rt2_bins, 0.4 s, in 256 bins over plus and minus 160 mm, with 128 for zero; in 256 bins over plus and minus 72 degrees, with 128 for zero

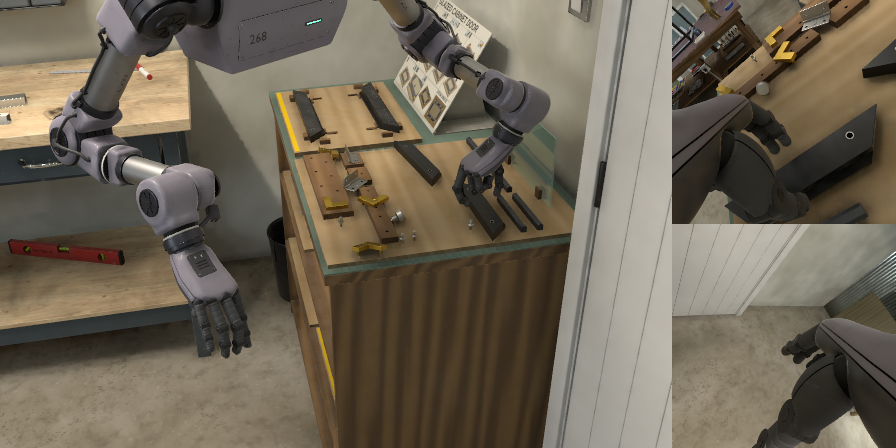R 257 -318 93, -1 -10 -100, 100 5 -2, 96, tips 15 -12 123, 26 105 124, 5 106 125, -16 106 122, -40 102 103. L 232 375 55, 6 10 -99, 52 84 12, 55, tips 15 -12 124, 24 -81 125, 5 -82 126, -11 -40 66, -27 -38 59. Base. Camera 1121 -799 843, -66 56 -51, 67 74 -4

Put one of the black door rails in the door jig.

0 128 128 128 128 128 128 0 128 128 128 128 128 128 128 128 128 128 128 128 128 128 128 129 129 112 128 128 128 140 128 123 128 128 133 128 128 133 128 128 128 128 128 128 128 128 128 128
